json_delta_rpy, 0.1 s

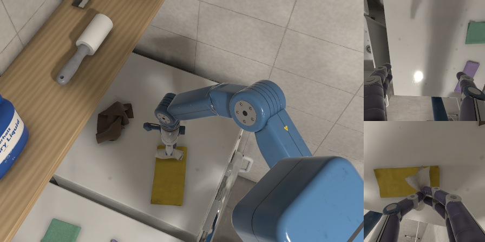R 568 -423 105, -1 0 -100, 32 -95 0, 0, tips 0 -9 145, 12 4 146, -12 5 146. L 659 225 228, 0 0 -100, 0 -100 0, 126, tips 0 75 145, 12 -74 147, -12 -74 147. Camera 317 136 1320, 18 -47 -86, -92 -39 2

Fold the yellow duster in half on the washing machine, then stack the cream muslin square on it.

{"right": {"position": {"x": -3.1, "y": 5.3, "z": -8.0}}}
